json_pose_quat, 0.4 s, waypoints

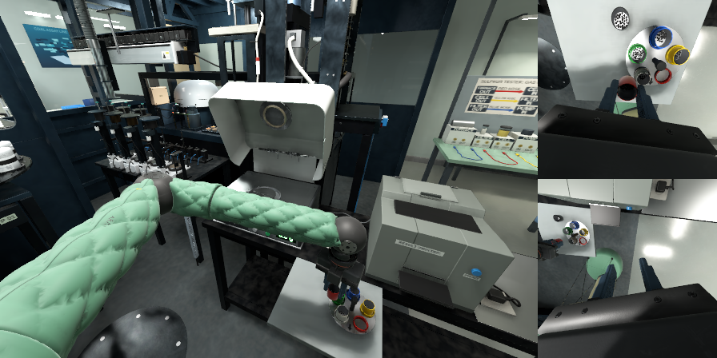R 463 -515 1174, 0 1 -100, -8 -100 -1, 41. L 531 -170 858, 0 0 -100, -55 -83 -1, 31. Base. Head 2 28. Camera 146 0 1419, 88 4 -47, 4 -100 0
{"right": {"position": [0.463, -0.515, 1.174], "rotation": [0.004, -0.999, 0.042, 0.002], "gripper": 0.041}, "left": {"position": [0.531, -0.170, 0.858], "rotation": [0.003, -0.958, 0.287, -0.001], "gripper": 0.031}, "base": [0.000, 0.000, 0.000], "head": [0.039, 0.485]}

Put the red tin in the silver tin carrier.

{"right": {"rotation": [0.004, -0.999, 0.047, 0.001]}, "left": {"position": [0.494, -0.241, 0.841], "rotation": [0.002, -0.957, 0.292, -0.001], "gripper": 0.026}, "head": [0.039, 0.488]}
